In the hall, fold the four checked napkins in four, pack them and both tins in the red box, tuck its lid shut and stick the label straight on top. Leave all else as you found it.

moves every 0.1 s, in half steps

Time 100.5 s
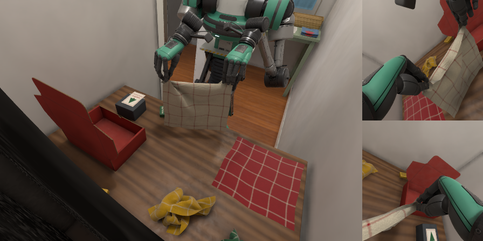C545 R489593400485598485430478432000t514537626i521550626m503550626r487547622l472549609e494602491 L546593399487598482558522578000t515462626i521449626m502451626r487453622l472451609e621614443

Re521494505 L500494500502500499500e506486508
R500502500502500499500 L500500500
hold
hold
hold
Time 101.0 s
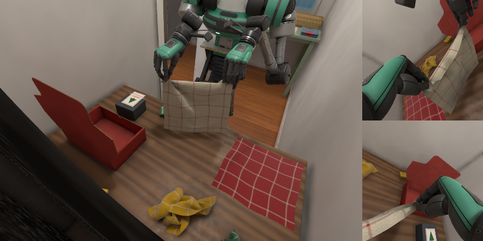C545 R489593400485598485430479432000t514537626i521550626m503550626r487547622l472549609e497601491 L546593399488598483559521578000t515462626i521449626m502451626r487453622l472451609e622612444

hold
hold
hold
hold
hold
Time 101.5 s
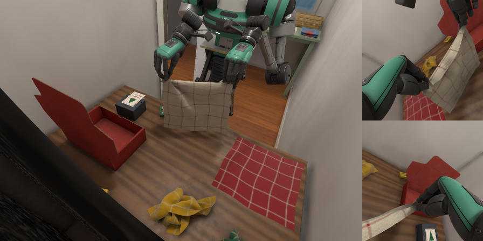C545 R489593400485598485430479432000t514537626i521550626m503550626r487547622l472549609e497601491 L546593399488598483559521578000t515462626i521449626m502451626r487453622l472451609e622612444

hold
hold
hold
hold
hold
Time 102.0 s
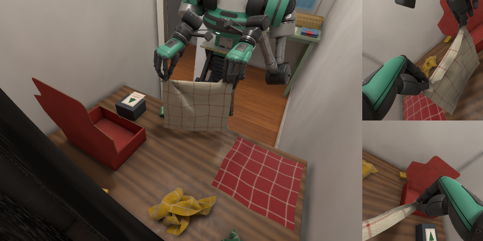C545 R489593400485598485430479432000t514537626i521550626m503550626r487547622l472549609e497601491 L546593399488598483559521578000t515462626i521449626m502451626r487453622l472451609e622612444

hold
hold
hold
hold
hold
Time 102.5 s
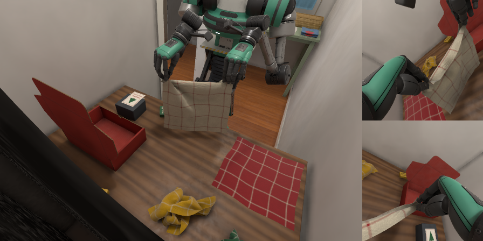C545 R489593400485598485430479432000t514537626i521550626m503550626r487547622l472549609e497601491 L546593399488598483559521578000t515462626i521449626m502451626r487453622l472451609e622612444

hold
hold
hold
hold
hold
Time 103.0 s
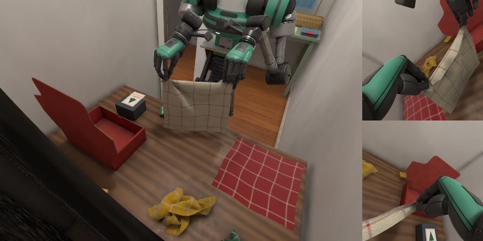C545 R489593400485598485430479432000t514537626i521550626m503550626r487547622l472549609e497601491 L546593399488598483559521578000t515462626i521449626m502451626r487453622l472451609e622612444

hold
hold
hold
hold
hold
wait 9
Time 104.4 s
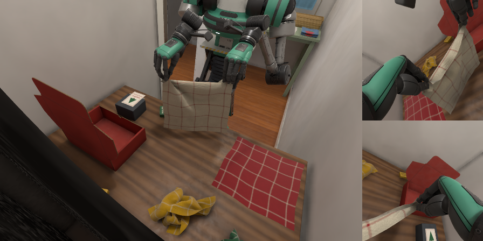C545 R489593400485598485430479432000t514537626i521550626m503550626r487547622l472549609e497601491 L546593399488598483559521578000t515462626i521449626m502451626r487453622l472451609e622612444

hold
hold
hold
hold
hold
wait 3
